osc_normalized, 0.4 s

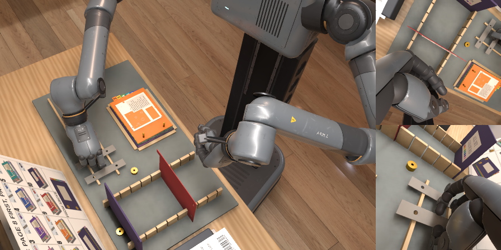R 567 -169 21, 0 0 -100, 45 89 0, 6, tips 17 30 107, 25 61 108, 6 44 70, -13 40 63. L 432 85 257, -50 -79 -36, -34 -20 92, 5, tips 17 -36 124, 24 -58 124, 6 -58 124, -14 -58 121. Camera 903 357 1091, -47 -31 -83, -63 77 6

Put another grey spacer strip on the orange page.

[-0.002, 0.000, 0.043, 0.000, 0.000, 0.000, 1.00, 0.003, 0.018, -0.007, -0.007, -0.015, -0.001, 0.000, 0.000, -0.013, -0.001, 0.008, -0.014, 0.000, 0.000, 0.000, 0.000, 0.000, 0.000, 0.89, 0.000, 0.000, 0.000, 0.000, 0.000, 0.000, 0.000, 0.000, 0.000, 0.000, 0.000, 0.000]
